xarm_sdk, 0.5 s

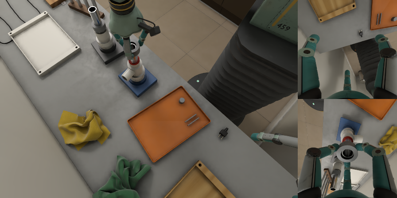R 424 -409 1085, 0 0 -100, 91 -42 0, 48, tips 0 -32 146, 28 15 146, -27 16 146. L 477 105 1121, 0 0 -100, 0 -100 0, 142, tips 0 82 147, 71 -41 147, -71 -41 147. Base. Camera 657 -151 1511, -26 -22 -94, -59 81 -3
right.set_servo_cartesian([424.1, -408.5, 1085.3, -179.9, 0.0, 65.3])
right.set_gripper_position(284)
right.move_thumb(0.0, -32.1, 145.9)
right.move_index(27.6, 15.5, 146.2)
right.move_middle(-27.5, 15.5, 146.1)
left.set_servo_cartesian([476.8, 104.7, 1120.5, -179.9, 0.1, 0.1])
left.set_gripper_position(850)
left.move_thumb(0.0, 82.0, 146.6)
left.move_index(71.1, -41.0, 146.5)
left.move_middle(-71.1, -41.0, 146.5)
base.move(0.0, 0.0, 0.0)

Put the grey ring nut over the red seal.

right.set_servo_cartesian([426.4, -406.8, 1084.4, -180.0, 0.1, 65.3])
right.set_gripper_position(196)
right.move_thumb(0.0, -17.2, 141.0)
right.move_index(8.3, 2.9, 138.2)
right.move_middle(-9.3, 4.1, 139.0)
left.set_servo_cartesian([476.8, 104.8, 1120.5, -179.9, 0.1, 0.1])
base.move(0.1, 0.1, 0.0)
